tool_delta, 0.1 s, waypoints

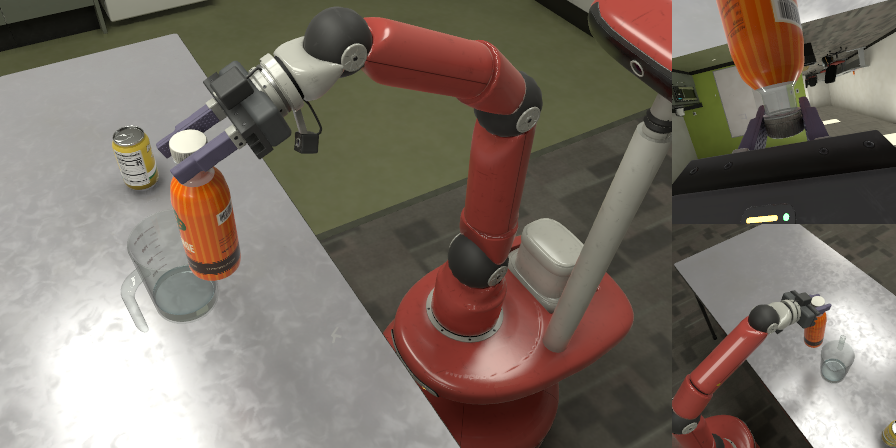R -177 445 520, -81 38 -45, 49 0 -87, 40. Camera 1540, 0 73 69, 100 0 0

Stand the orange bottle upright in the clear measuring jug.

R492449518510499505488
